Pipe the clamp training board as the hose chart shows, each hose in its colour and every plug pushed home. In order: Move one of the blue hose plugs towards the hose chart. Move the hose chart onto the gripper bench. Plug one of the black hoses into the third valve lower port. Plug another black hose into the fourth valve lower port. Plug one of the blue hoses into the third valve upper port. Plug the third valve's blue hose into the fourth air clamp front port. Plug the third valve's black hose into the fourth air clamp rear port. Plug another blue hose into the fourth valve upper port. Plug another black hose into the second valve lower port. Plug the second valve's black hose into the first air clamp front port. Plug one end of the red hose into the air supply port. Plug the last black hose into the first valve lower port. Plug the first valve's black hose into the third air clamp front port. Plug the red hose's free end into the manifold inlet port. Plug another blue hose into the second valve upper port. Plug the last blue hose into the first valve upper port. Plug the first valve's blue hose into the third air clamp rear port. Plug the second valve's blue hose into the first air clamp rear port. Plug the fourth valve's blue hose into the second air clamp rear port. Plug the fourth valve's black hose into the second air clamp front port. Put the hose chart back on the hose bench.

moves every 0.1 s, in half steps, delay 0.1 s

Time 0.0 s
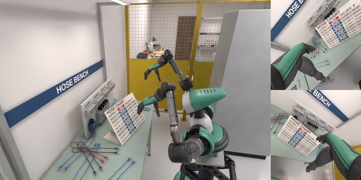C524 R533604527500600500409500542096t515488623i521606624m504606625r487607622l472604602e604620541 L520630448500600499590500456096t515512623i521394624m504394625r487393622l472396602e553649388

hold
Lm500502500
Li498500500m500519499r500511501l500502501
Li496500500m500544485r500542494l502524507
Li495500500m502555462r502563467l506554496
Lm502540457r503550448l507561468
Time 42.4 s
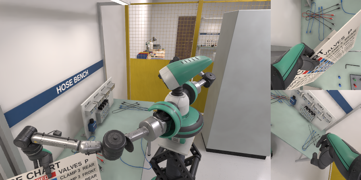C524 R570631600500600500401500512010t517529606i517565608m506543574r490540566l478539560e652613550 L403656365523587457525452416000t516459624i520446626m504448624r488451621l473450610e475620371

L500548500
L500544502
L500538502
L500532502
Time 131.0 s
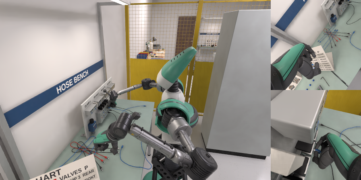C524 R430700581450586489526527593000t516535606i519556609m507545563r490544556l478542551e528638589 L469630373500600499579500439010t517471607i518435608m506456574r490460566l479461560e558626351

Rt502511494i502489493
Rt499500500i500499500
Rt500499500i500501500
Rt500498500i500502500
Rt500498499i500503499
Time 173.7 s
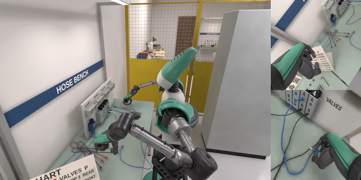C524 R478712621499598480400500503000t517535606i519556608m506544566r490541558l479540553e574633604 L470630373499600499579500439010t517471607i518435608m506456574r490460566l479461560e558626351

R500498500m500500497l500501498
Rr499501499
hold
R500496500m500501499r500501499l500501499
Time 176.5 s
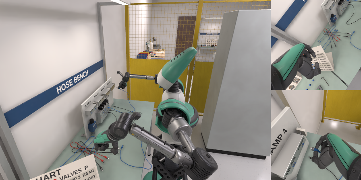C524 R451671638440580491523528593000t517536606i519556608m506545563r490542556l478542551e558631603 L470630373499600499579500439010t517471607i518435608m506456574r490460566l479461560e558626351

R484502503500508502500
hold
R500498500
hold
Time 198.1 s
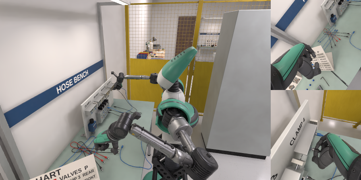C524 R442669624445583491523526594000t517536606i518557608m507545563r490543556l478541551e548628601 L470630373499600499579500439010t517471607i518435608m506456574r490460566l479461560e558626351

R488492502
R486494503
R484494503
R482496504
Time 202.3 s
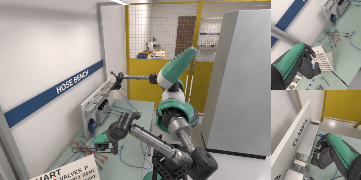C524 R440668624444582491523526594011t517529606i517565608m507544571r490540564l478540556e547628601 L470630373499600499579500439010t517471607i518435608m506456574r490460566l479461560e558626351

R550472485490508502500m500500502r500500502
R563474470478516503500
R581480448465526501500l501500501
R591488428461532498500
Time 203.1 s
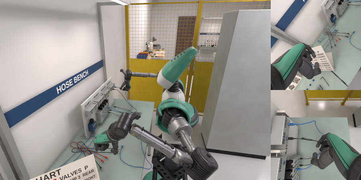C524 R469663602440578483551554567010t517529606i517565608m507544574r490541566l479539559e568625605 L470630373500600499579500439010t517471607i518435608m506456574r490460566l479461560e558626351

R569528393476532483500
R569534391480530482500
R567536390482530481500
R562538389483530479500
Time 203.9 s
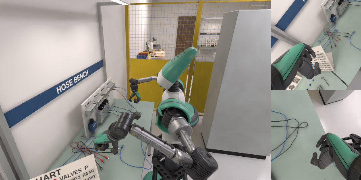C524 R495678558454588489585547525010t517529606i517565608m507544574r490541566l479539560e560628604 L470630373499600499579500439010t517471607i518435608m506456574r490460566l479461560e558626351

R549558392499530474500
R545556392502530471500
R543560393506530470500
R539566396509530467500
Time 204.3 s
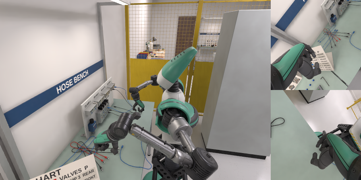C524 R505690537470595498595530505010t517529606i517565608m507544574r490541566l479539560e542637597 L470630373499600499579500439010t517471607i518435608m506456574r490460566l479461560e558626351

R538576400513530467500
R535582407517528466500
R527580425520524469500
R519572445517518476500
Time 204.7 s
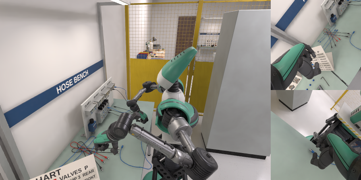C524 R513706518495599513599507487010t517529606i517565608m507544574r490541566l479539560e526650583 L469630373499600499579500439010t517471607i518435608m506456574r490460566l479461560e558626351

R512562469511510485500
R507550484
R503528493500502500500
R500510498
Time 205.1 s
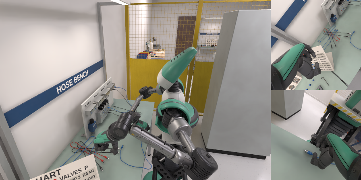C524 R516718512505598521598499481010t517529606i517565608m507544574r490541566l479539560e523656576 L469630373499600499579500439010t517471607i518435608m506456574r490460566l479461560e558626351

hold
hold
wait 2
R502510508500502500500
R501522514500504500500
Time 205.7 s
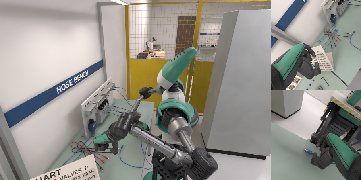C524 R516718512505598520598499480010t517529606i517565608m507544574r490541566l479539560e523656577 L470630373499600499579500439010t517471607i518435608m506456574r490460566l479461560e558626351

R500528518500506500500
R499528516
R500526510498502500500
R501526504
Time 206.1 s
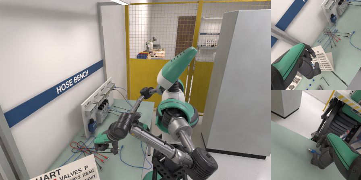C524 R516724515505598520597499477010t517529606i517565608m507544574r490541566l479539560e526657578 L470630373499600499579500439010t517471607i518435608m506456574r490460566l479461560e558626351

R500518500
R500510498
R498504500
hold
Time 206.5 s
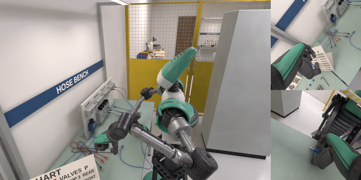C524 R516727515505598519597499477010t517529606i517565608m507544574r490541566l479539560e526658578 L470630373499600499579500439010t517471607i518435608m506456574r490460566l479461560e558626351

R500500500
Rt500503500i500497500
Rt500505500i500495500
hold
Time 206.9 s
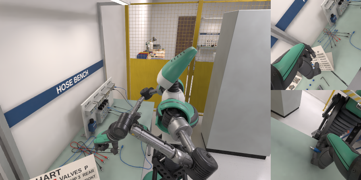C524 R516727515505598519597499477007t517531606i518563608m507544574r490541566l479539560e526658578 L470630373499600499579500439010t517471607i518435608m506456574r490460566l479461560e558626351

Ri500495500
Ri500495500
Rt500501500i500495500
Rt501501499i501497498
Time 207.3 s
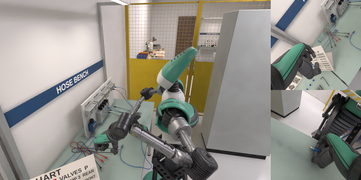C524 R516727515505598519597499477002t517533606i518558608m507544574r490541566l479539560e526658578 L470630373499600499579500439010t517471607i518435608m506456574r490460566l479461560e558626351

Rt501509495i502491494m500500497r500500498l500501498
Rt502517490i503485489r500500497l501500497
Rt502518489i503484489m500500497l501501497
Rt503519489i504483489m500500497r500500497l501501497
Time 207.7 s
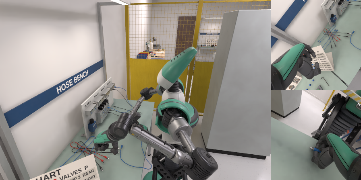C524 R516727515505598519597499477000t517535605i520556607m507544571r490541563l479539557e526658578 L470630373499600499579500439010t517471607i518435608m506456574r490460566l479461560e558626351

Ri503482489m500500497r500500497
R500498500t503518490m500500497l500500498
R500490500m500500497r500500497l500500498
R500478500
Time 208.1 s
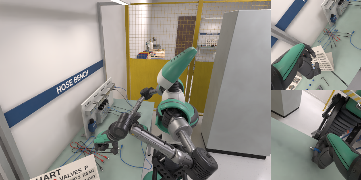C524 R516727515505598519597499477000t518536605i519556607m507544567r490540560l479540554e526658578 L470630373499600499579500439010t517471607i518435608m506456574r490460566l479461560e558626351

R500462500m500500497r500501497l500501498
R502448500
R502436500
R500436500m500501498r499501498l500501499
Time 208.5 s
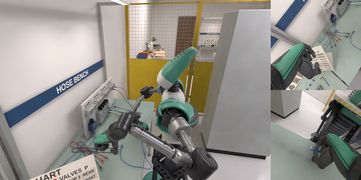C524 R516717515505598519597500477000t518536605i519556608m507544564r491541557l479541552e525655580 L470630373499600499579500439010t517471607i518435608m506456574r490460566l479461560e558626351

R500458502502502500500
R500482502
hold
hold
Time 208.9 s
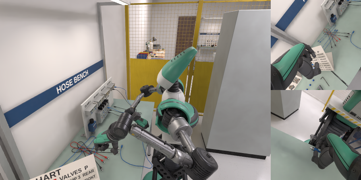C524 R516711515505598520597500476000t518536605i519556608m507545563r490542556l478542551e525653581 L470630373499600499579500439010t517471607i518435608m506456574r490460566l479461560e558626351

R494496511504500501500
R487488525509500504500
R478480541514500507500
R472474553519500510500e498454521
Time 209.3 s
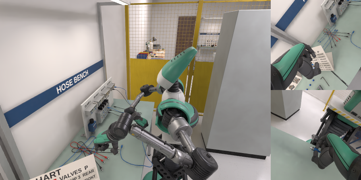C524 R513709520502597525597504476000t518536605i519556608m507545563r490542556l478542551e525650582 L470630373499600499579500439010t517471607i518435608m506456574r490460566l479461560e558626351

R467470566523500513500e494436522
R463464575526500517500e494422522
R462460580528496518500e496418519
R464456581530494518500e499418516
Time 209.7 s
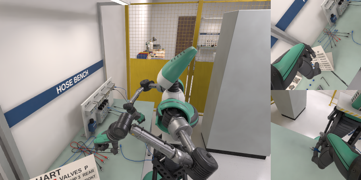C524 R506702535491591541596519479000t518536605i519556608m507545563r490542556l478542551e525636587 L470630373499600499579500439010t517471607i518435608m506456574r490460566l479461560e558626351

R466452579528492518500e502416510
R468448578528492518500e511418512
R470444578527490521500e516422509
R473442577527490521500e528436518
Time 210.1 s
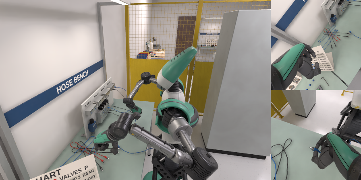C524 R498691552477579557593535490000t518536605i519556608m507545563r490542556l478542551e527619589 L469630373499600499579500439010t517471607i518435608m506456574r490460566l479461560e558626351

R477436574525490521500
R483434573525490521500
R485428573523490524500
R487426572522490526500
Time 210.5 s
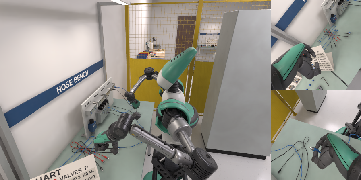C524 R494677568461563567587549504000t518536605i519556608m507545563r490542556l478542551e537612595 L469630373500600499579500439010t517471607i518435608m506456574r490460566l479461560e558626351

R490422570520490526500
R494420567518490525500
R497418564516490525500
R501418563514492528500
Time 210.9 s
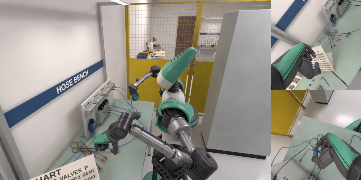C524 R491660582446547570576563516000t518536605i519556608m507545563r490542556l478542551e552610601 L470630373500600499579500439010t517471607i518435608m506456574r490460566l479461560e558626351

R507420564514492528500
R509420563512492526500
R511418563509490523500
R512416565505486515500
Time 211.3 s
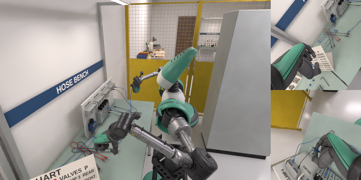C524 R492643595434531569562574525000t518536605i519556608m507545563r490542556l478542551e571617604 L470630373500600499579500439010t517471607i518435608m506456574r490460566l479461560e558626351

R518416566502482510500
R522418565501478504500
R526420566502476502500
R527420568502476500500
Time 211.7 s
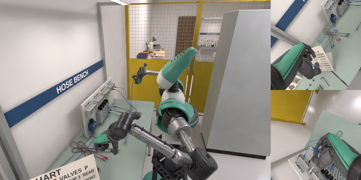C524 R496626608424528558554577534000t518536605i519556608m507545563r490542556l478542551e586627603 L470630373500600499579500439010t517471607i518435608m506456574r490460566l479461560e558626351

R527420568502478500500
R527420568502478500500
R527420570502480500500
R529424569500480500500
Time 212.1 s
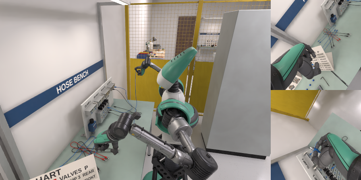C524 R502610622416528546549576543000t518536605i519556608m507545563r490542556l478542551e591631602 L470630373499600499579500439010t517471607i518435608m506456574r490460566l479461560e558626351

R527442568500478498500
R521468559501476496500
R499516525504474489500
R477560487505472485500
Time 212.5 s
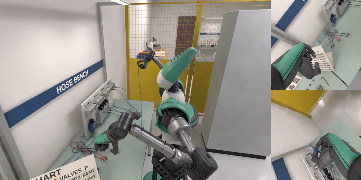C524 R505604632410532531543574551000t518536605i519556608m507545563r490542556l478542551e593632601 L470630373499600499579500439010t517471607i518435608m506456574r490460566l479461560e558626351

R460584466503474483500
R457588460503478485500
R455588461501482485500e511514496
R455588462501482487500e505512497
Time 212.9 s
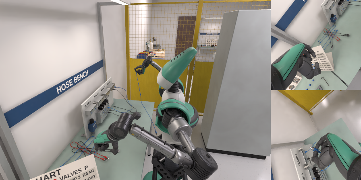C524 R496622624410541517543568559000t518536605i519556608m507545563r490542556l478542551e596635600 L470630373499600499579500439010t517471607i518435608m506456574r490460566l479461560e558626351

R457586462501482487500e500508498
R459586460501482487500
R454580459502484489500
R452582459502484489500
